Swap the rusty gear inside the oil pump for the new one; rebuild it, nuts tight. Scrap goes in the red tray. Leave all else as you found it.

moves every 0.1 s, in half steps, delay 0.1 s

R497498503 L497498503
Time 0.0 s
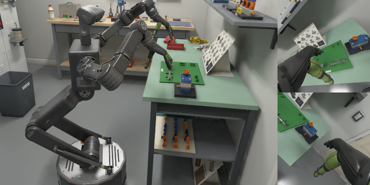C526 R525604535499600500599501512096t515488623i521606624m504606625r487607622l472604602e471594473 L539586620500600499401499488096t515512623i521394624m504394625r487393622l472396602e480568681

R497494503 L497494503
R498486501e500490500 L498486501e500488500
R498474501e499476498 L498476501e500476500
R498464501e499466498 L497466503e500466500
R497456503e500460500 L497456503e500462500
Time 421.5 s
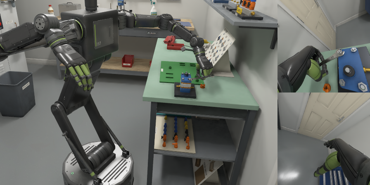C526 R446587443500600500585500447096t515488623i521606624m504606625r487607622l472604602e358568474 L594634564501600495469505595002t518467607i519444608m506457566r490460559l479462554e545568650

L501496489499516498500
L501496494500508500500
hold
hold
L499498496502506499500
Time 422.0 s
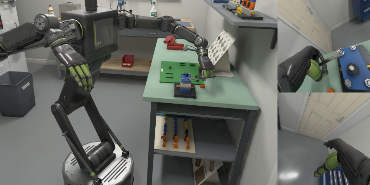C526 R446587443500600500585500447096t515488623i521606624m504606625r487607622l472604602e358568474 L594634562501600494481506598002t518467607i519444608m506457566r490460559l479462554e546570647

L501498492502514499500
L500498484500522500500
L500496482500528500500
L499496480500528500500
L497496481500528500500
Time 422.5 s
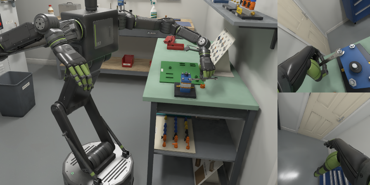C526 R446587443500600499585500447096t515488623i521606624m504606625r487607622l472604602e358568474 L595634559500600494499506600002t518467607i519444607m506457566r490460559l479462554e548573639

L497496481502528499500
L495496481502526499500
L494496484500520500500
L497496490500512500500
L496496493502506499500
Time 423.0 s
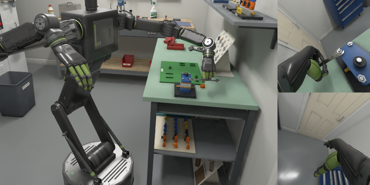C526 R446587443500600500585500447096t515488623i521606624m504606625r487607622l472604602e358568474 L594634555499600494521506598002t518467607i519444607m506457566r490460559l479462554e549575630

hold
L497496497
hold
L499496498500498500500
L498496501500492500500e501492510
L499498506500486500500e501490517
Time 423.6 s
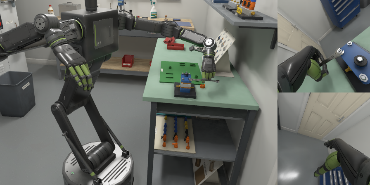C526 R446587443500600500585500447096t515488623i521606624m504606625r487607622l472604602e358568474 L594634555499600494521506597002t518467607i519444607m506457566r490460559l479462554e549575630

L501496507
L502496506502494499500
L507496505
L512494505
L521490506
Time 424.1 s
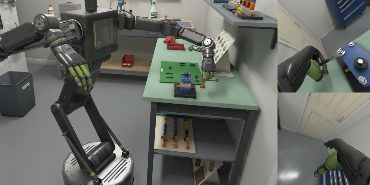C526 R446587443500600500585500447096t515488623i521606624m504606625r487607622l472604602e358569474 L596633556500600494515506599002t518467607i519444607m506457566r490460559l479462554e549574632

L525492508501496502500
L521494516501488502500
L509498524500478500500
L501498533500468500500
L495498535500464500500
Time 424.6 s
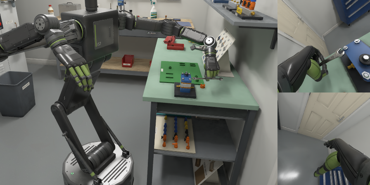C526 R446587442500600500585500447096t515488623i521606624m504606625r487607622l472604602e358569474 L600633560500600495500505600002t518467607i519444608m506457566r490460559l479462554e548573637

L494498534499464498500
L495498528500468500500
L495498519500476500500
L495498512500486500500e494486521
L496498508500492500500e498488510
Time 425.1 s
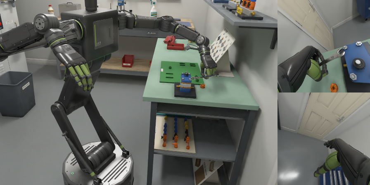C526 R446587443500600500585500447096t515488623i521606624m504606625r487607622l472604602e358569474 L599633566501600495475505597002t518467607i519444608m506457566r490460559l479462554e546569648

hold
hold
hold
hold
hold
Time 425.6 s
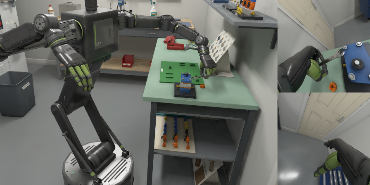C526 R446587443500600500585500447096t515488623i521606624m504606625r487607622l472604602e358569474 L599633566501600495473505596002t518467607i519444608m506457566r490460559l479462554e546569648

hold
L497500505501496502500
L496500508504492502500
L495500507504492502500
L494498499
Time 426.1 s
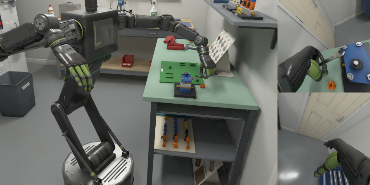C526 R446587443500600500585500447096t515488623i521606624m504606625r487607622l472604602e358569474 L598633567501600497470503595002t518467607i519444608m506457566r490460559l479462554e546568649

L492500499
L492500499
L493500504
L493498504
hold
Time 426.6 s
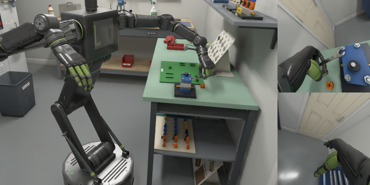C526 R446587443500600500585500447096t515488623i521606624m504606625r487607622l472604602e358569474 L597634567500600497469503595000t518466606i519446606m506457566r490460559l479462554e546568650

hold
Lt500498499
Lt500498499
L497498503
hold
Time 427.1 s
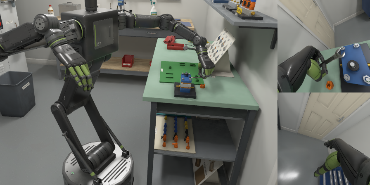C526 R446587443500600500585500447096t515488623i521606624m504606625r487607622l472604602e358569474 L596633567500600497469503595000t518466606i519447606m506457566r490460559l479462554e546568650

hold
hold
L504498505
L508496506
L508494504
L508492501
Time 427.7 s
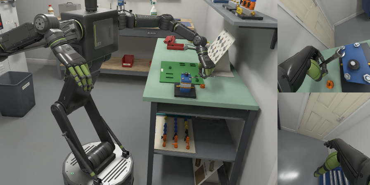C526 R446587443500600500585500447096t515488623i521606624m504606625r487607622l472604602e358569474 L597633568500600497469503595000t518466606i519446606m506457566r490460559l479462554e546568650

Lt500499499
L503496500
L500496500
hold
hold
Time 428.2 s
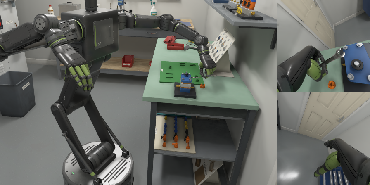C526 R446587443500600500585500447096t515488623i521606624m504606625r487607622l472604602e358569474 L599633567500600497469503595000t518466607i519446606m506457566r490460559l479462554e546568649

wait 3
L500496503
hold
L500496503
hold
hold
L500484503
L500470503
L497460503
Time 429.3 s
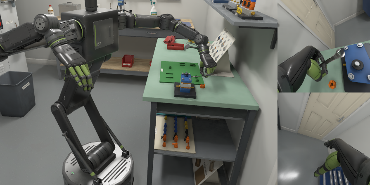C526 R446587443500600500585500447096t515488623i521606624m504606625r487607622l472604602e358569474 L599629568500600497469503595000t518466607i519447606m506457566r490460559l479462554e546567649

L496458501
L497464500
L498474501
hold
hold
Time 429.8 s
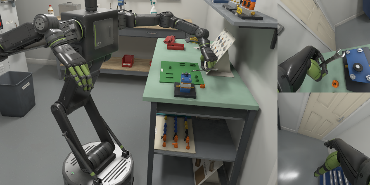C526 R446587443500600500585500447096t515488623i521606624m504606625r487607622l472604602e358569474 L599622568500600497469503595000t518466607i519447606m506457566r490460559l479462554e546564650

hold
B500500504
B499499515
B499498531
L500496503 B499497546
B498497557
